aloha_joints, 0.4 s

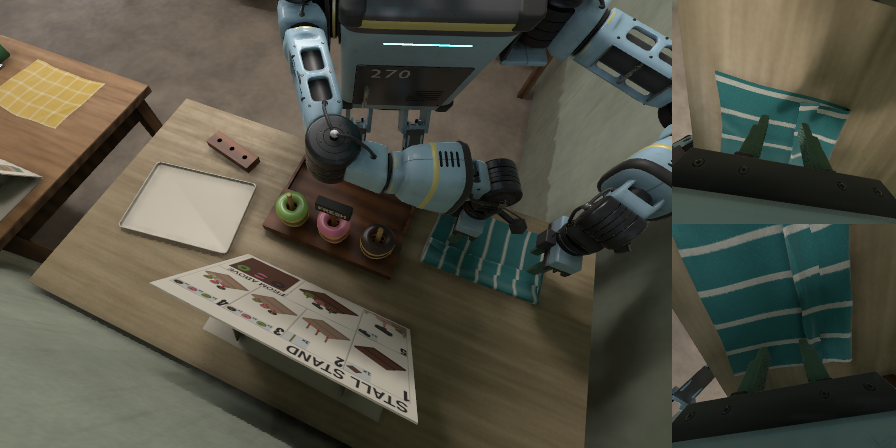R joints 107 -8 -95 80 81 -85 20, 422 128 836, 0 0 -100, 93 -37 0, 42. L joints 109 56 -96 104 -97 79 -63, 494 304 837, 0 0 -100, 93 -37 0, 42. Torso joints 404. Base. Camera 730 -159 1509, -42 -1 -91, -4 100 0
[1.905, 0.977, -1.667, 1.813, -1.696, 1.383, -1.104, 0.38, 1.863, -0.139, -1.653, 1.389, 1.408, -1.486, 0.356, 0.38, 0.404, 0.000, 0.000, 0.000]

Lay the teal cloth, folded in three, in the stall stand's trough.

[1.880, 0.996, -1.677, 1.835, -1.720, 1.359, -1.095, 0.23, 1.839, -0.143, -1.670, 1.398, 1.381, -1.466, 0.374, 0.25, 0.404, 0.000, 0.000, 0.000]
